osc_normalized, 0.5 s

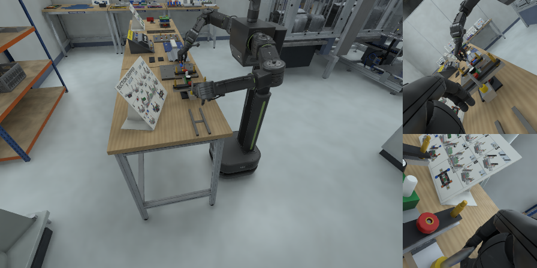R 446 -221 1034, 1 3 -100, 93 37 2, 0, tips 9 34 103, 15 47 105, 5 38 63, -9 35 56, -18 34 51. L 446 354 1070, -1 -34 -94, -1 94 -34, 52, tips 13 -7 105, 20 -71 106, 6 -72 105, -9 -34 55, -18 -33 50. Base. Camera 655 1177 1595, -19 -71 -67, -97 23 2

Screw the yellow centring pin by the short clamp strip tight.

[-0.004, 0.000, 0.001, 0.000, 0.000, 0.000, 0.78, -0.023, -0.097, 0.021, -0.010, 0.094, 0.019, 0.000, 0.000, 0.000, 0.000, 0.000, 0.000, 0.000, 0.000, 0.000, -0.004, 0.000, 0.002, 0.000, 0.000, 0.000, -0.29, 0.000, 0.000, 0.000, 0.000, 0.000, 0.000, 0.000, 0.000, 0.000, 0.000, 0.000, 0.000, 0.000, 0.000, 0.000, 0.000, 0.000, 0.000]
